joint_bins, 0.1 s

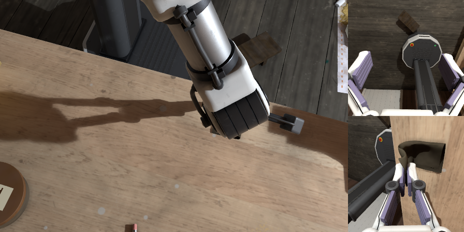R joints 115 63 83 -11 -44 -46, 396 -541 940, -2 48 -88, -1 -88 -48, 3. L joints 130 0 64 0 -65 0, 680 247 1250, 0 0 -100, 0 -100 0, 96. Torso joints 842. Camera 392 -875 1558, -13 41 -90, 95 30 0

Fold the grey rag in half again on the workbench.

112 123 111 153 106 110 11 128 128 128 128 128 128 255 128
